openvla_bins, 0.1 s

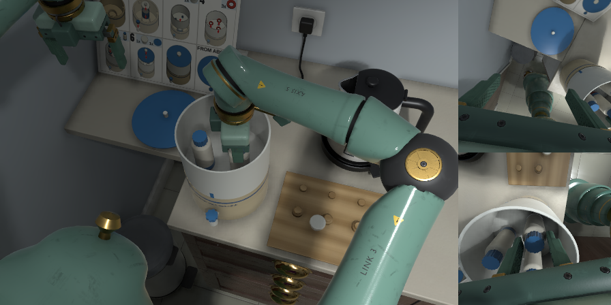R 18 -11 792, 6 50 86, -4 87 -50, 39. L -265 -180 780, 6 50 86, 99 9 -12, 110. Camera 919, -6 -50 -86

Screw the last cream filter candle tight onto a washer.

128 128 128 126 108 93 91 128 128 128 128 128 128 255
